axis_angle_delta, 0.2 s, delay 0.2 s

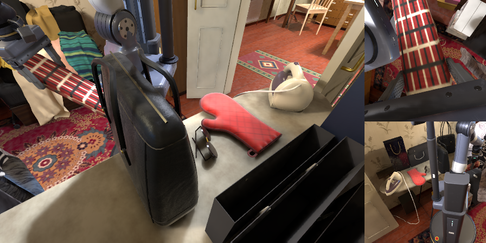R 290 -128 1010, -17 8 -98, 98 -10 -18, 85. Camera 697 341 1277, -71 -12 -70, -16 99 -1

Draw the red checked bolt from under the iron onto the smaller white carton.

position: 1.5 -2.7 -9.9; rotation: 0.76 -0.60 0.24 12.3; gripper: 7.6
